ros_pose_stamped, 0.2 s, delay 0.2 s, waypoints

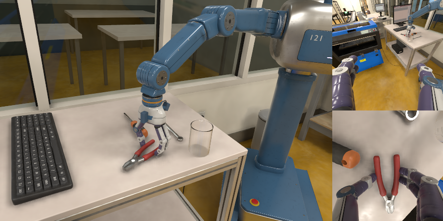R 634 -524 17, 3 1 -100, 30 95 2, 47, tips 0 -32 145, 12 32 146, -12 32 147. L 618 325 325, 37 -83 -42, -93 -35 -13, 126, tips 0 75 145, 12 -74 147, -12 -74 147. Camera 1261 -315 477, -86 -23 -45, -28 96 5
right_pose: {position: {x: 0.6345, y: -0.5236, z: 0.0172}, orientation: {x: 0.152, y: 0.988, z: 0.007, w: 0.015}}
right_gripper: {position: 0.0467}
right_thumb: {thumb_x: 0.0000, thumb_y: -0.0319, thumb_z: 0.1451}
right_index: {index_x: 0.0115, index_y: 0.0322, index_z: 0.1464}
right_middle: {middle_x: -0.0115, middle_y: 0.0316, middle_z: 0.1467}
left_pose: {position: {x: 0.6176, y: 0.3246, z: 0.3248}, orientation: {x: 0.673, y: -0.508, z: 0.470, w: 0.260}}
left_gripper: {position: 0.1261}
left_thumb: {thumb_x: 0.0000, thumb_y: 0.0751, thumb_z: 0.1455}
left_index: {index_x: 0.0115, index_y: -0.0741, index_z: 0.1465}
left_middle: {middle_x: -0.0115, middle_y: -0.0741, middle_z: 0.1465}

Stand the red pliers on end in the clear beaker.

right_pose: {position: {x: 0.6348, y: -0.5236, z: 0.0572}, orientation: {x: 0.108, y: 0.994, z: -0.002, w: 0.028}}
right_gripper: {position: 0.0319}
right_thumb: {thumb_x: 0.0000, thumb_y: 0.0011, thumb_z: 0.1321}
right_index: {index_x: 0.0115, index_y: 0.0044, index_z: 0.1384}
right_middle: {middle_x: -0.0115, middle_y: 0.0048, middle_z: 0.1379}
left_pose: {position: {x: 0.6179, y: 0.3248, z: 0.3249}, orientation: {x: 0.671, y: -0.510, z: 0.471, w: 0.260}}
